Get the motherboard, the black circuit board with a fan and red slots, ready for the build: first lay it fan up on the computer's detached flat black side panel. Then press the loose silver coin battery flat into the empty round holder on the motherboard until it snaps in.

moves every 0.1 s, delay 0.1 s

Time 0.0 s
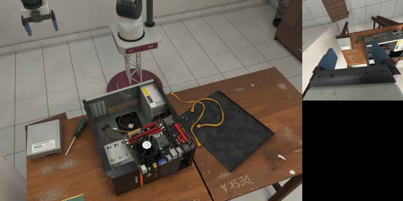C550 R391653469500600500595500532094e444582615

hold
R503501498500499500500
R507502495500497500497
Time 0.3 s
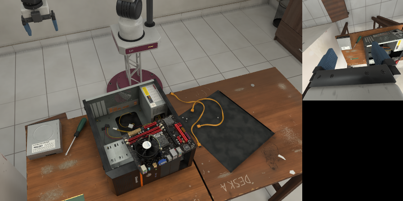C550 R391653469500600500595500532094e444582615

R515504489500494500500
R524506482500490500495
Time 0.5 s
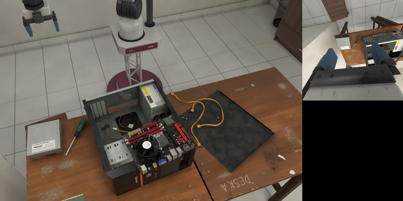C550 R393654468500600500594500535094e444582614

R532510475500486500505
R538512471500483500490
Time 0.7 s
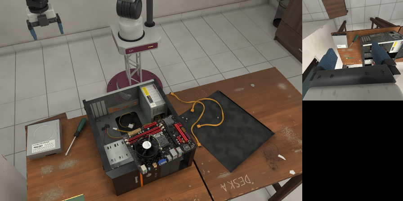C550 R399655463500600500591500543090e445583612

R542512468500482500497
R543511468500482500500
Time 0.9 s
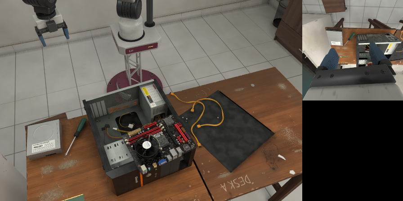C550 R407658457500600500584500554084e446584608

R542513468500482500500
R542512468500482499496
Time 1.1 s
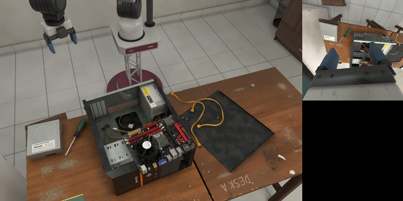C550 R416660450499600500576500565084e448586602

R543513467500482499500
R543512467499482500491
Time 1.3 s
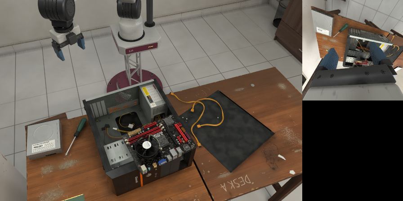C550 R425663443500600501567499574086e450588597

R542512468499482500500
R543512468500482500493
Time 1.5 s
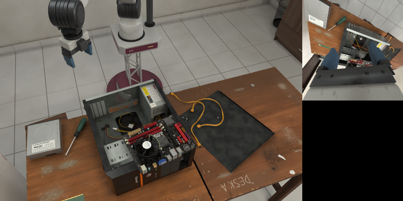C550 R432665438500600500559500580082e453591591

R543513468500482500500
R542513468500482500497
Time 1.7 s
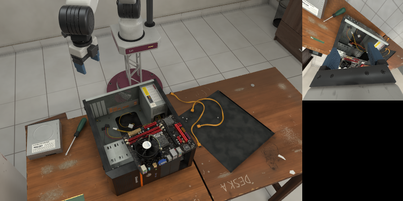C550 R443668429500600500545500589075e455594585

R542512468499482499500
R543512468499482499497
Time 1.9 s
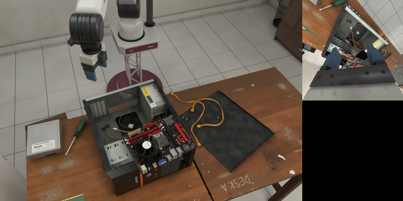C550 R452671423500600501533500594072e458598579

R542512467500482500500
R543512467500482500497
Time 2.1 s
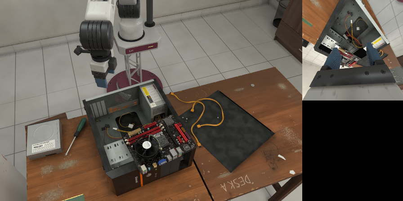C550 R461673416500600500520500598069e461602573

R542512468500482500500
R543512468499482500500
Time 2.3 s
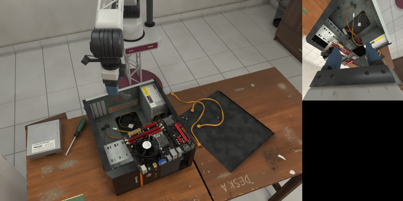C550 R468675411500600500510500599066e465607566

R542513467499482500500
R543513467500482499495
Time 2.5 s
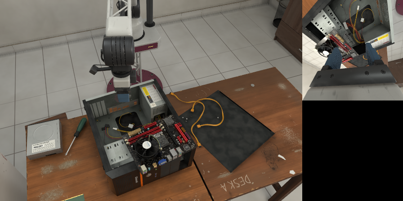C550 R479678402500600500493500600066e469612559

R542513468500482499500
R542514468500482500497
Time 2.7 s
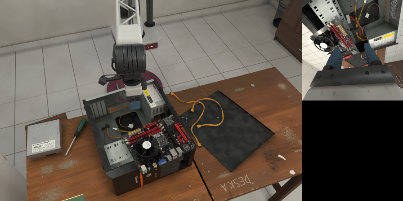C550 R488681395500600501480500598061e473618552

R541517469500484500500
R540522470500486500500
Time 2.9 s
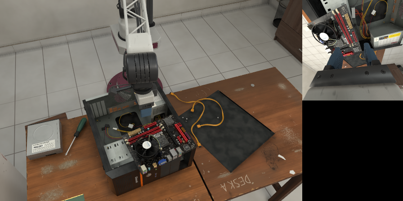C550 R497684388500600501467499595058e477625545

R535525473499489500500
R529527478499492500500
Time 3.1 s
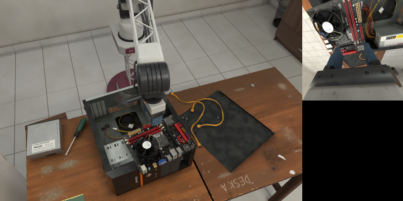C550 R503687384500600501461499592058e481634538

R519523485
R512516491
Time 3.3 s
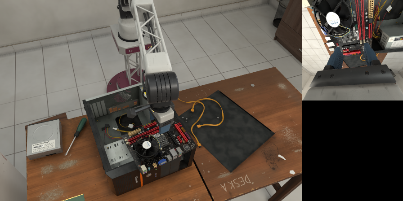C550 R510694378500600500454500589058e485641533

R506508496
R502504499
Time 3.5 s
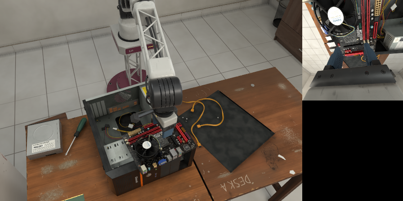C550 R512697376500600500454500589058e486644531

R500501500500499500500
hold
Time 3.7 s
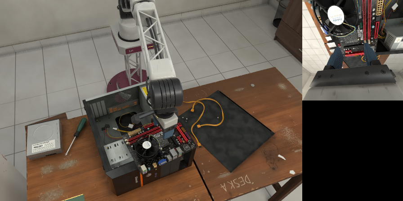C550 R513698376500600500454500589058e487645531

hold
R499503498
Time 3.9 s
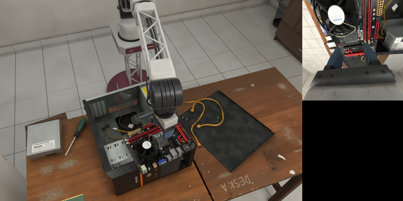C550 R513698376500600500453500588058e487645531

R497507496
R496515495500501500500
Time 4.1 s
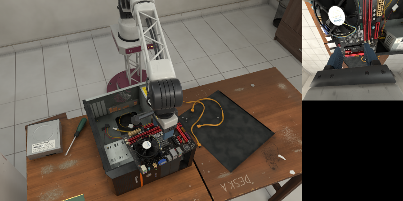C550 R512698376500600500453500588058e487645530

R497521495
R499527497
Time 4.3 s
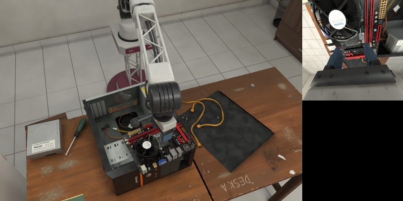C550 R512700375500600500454500589058e486647529

R499527499
R500523500
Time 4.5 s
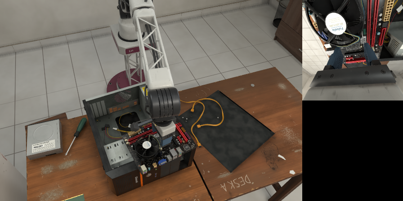C550 R511707374500600500454500589058e486648529

R500517500
R500513500
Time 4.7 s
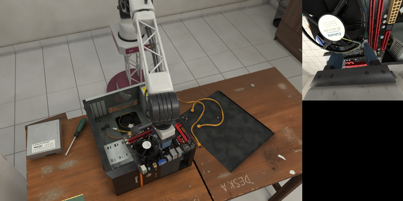C550 R511712374500600500454500589058e486649528

R500509500
R500505500
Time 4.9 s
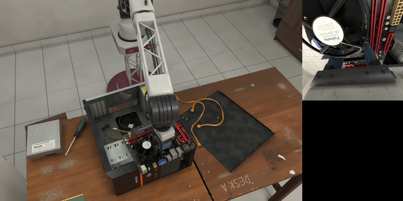C550 R511714374500600500454500589058e486649528

hold
R500500500
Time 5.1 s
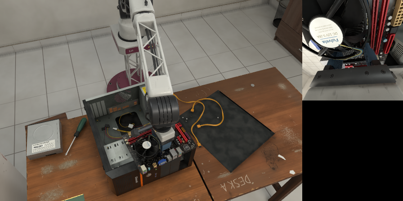C550 R511715374500600500454500589058e486649528

R500500500500500500460
R500500500500500500460
R500500500500500500460
hold
R500500500500500500460
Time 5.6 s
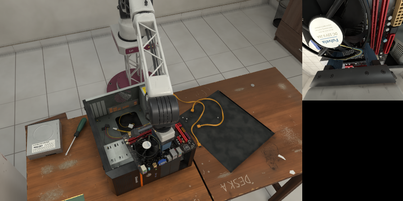C550 R511715374500600500454500589051e486649528

R500500500500500500490
R500500500500500500490
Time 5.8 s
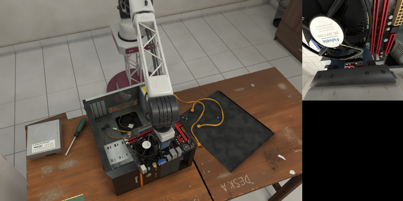C550 R511715374500600500454500589045e486649528

R500500500500500500490
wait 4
R500496500
R500491500
R500481500
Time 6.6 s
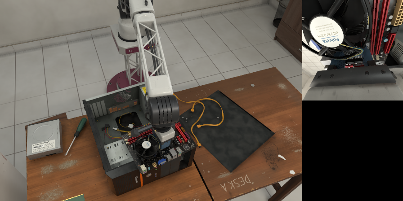C550 R511715374500600500454500589045e486649528

R500474500
R500474500
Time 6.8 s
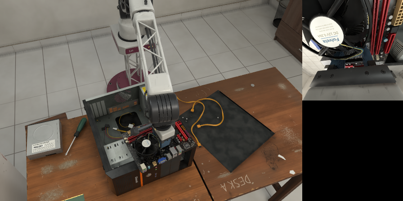C550 R511711374500600500454500589045e486649528

R500482500
R500491500
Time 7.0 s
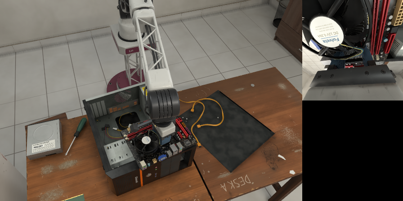C550 R511707374500600500454500589045e486648528

hold
hold
